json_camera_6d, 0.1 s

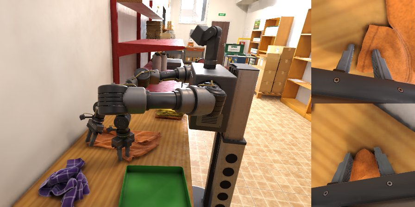R -375 219 1052, -36 93 7, -64 -30 71, 44. L -163 270 951, -4 93 36, 64 -26 72, 36. Base. Camera 1414, 4 -93 -36
{"right": {"position": [-0.375, 0.219, 1.052], "rotation": [-0.683, -0.213, -0.699, -0.635, -0.300, 0.712], "gripper": 0.044}, "left": {"position": [-0.163, 0.270, 0.951], "rotation": [-0.765, -0.263, 0.588, 0.643, -0.256, 0.722], "gripper": 0.036}, "base": [0.000, 0.000, 0.000]}

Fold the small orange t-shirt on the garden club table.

{"right": {"position": [-0.375, 0.222, 1.053], "rotation": [-0.683, -0.213, -0.699, -0.635, -0.300, 0.712], "gripper": 0.034}, "left": {"position": [-0.161, 0.273, 0.953], "rotation": [-0.765, -0.259, 0.589, 0.643, -0.248, 0.725], "gripper": 0.026}, "base": [0.000, 0.000, 0.000]}
